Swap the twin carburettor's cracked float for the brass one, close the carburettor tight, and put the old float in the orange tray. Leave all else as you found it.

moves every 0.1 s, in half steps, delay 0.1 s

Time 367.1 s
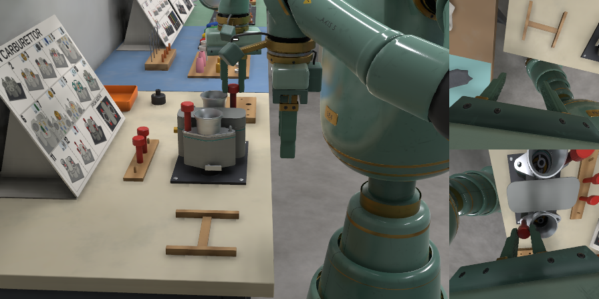C524 R501595550500600501401500510023e493556620 L520583452500600499505501600072e562547396

R498500501498560501500
R497500500500532500500
R497500500500512500500
hold
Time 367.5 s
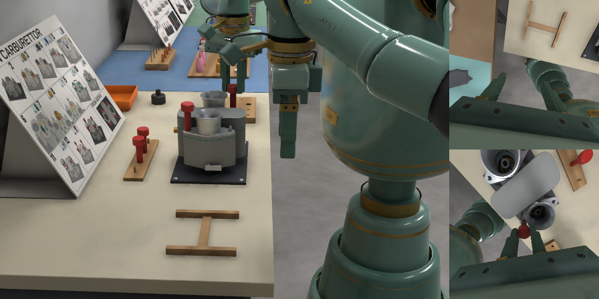C524 R501595550500600501412500547023e494558619 L520583452500600499506501600072e562547396

hold
R497500500498498501515
R497500500498498501513
hold
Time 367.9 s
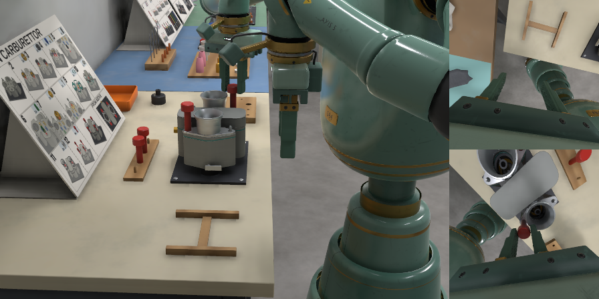C524 R501595550500600500412500547037e494558619 L520583452500600499506501600072e562547396

R501498502
R501498502500496500500
R500498500500476500500
R500500500500452500500
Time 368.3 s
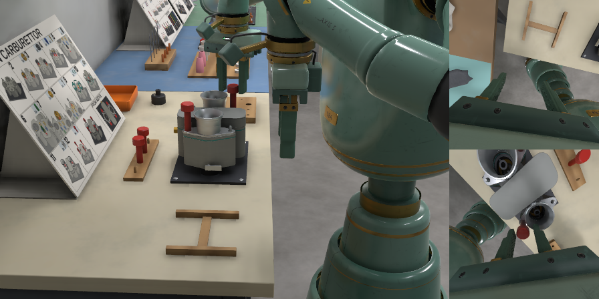C524 R501594550500600500408500540036e494557619 L520583452500600499505501600072e562547396

R503500500500426500500
R503498500500406500500
R500498500500396500500
R500500500500394500500
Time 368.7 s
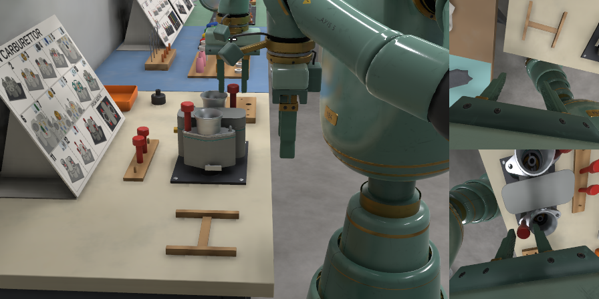C524 R501594550500600500403500476036e492551621 L520583452500600499505501600072e562547396

R500500500500394500500
R501498502500394500500
R501498502500394500500
R502498499500394500500
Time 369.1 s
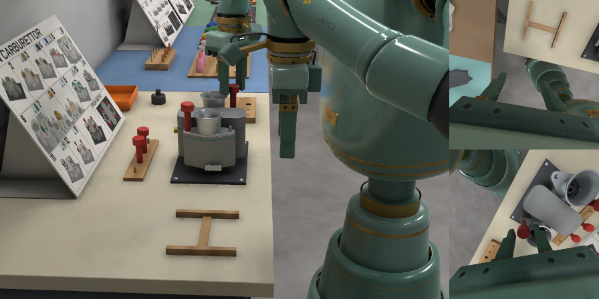C524 R501595550500600500442500418036e491544621 L520583452500600499505501600072e562547396

R502498499500394500500
R500500500500394500500
R501500502500394500500
R501498502500394500500
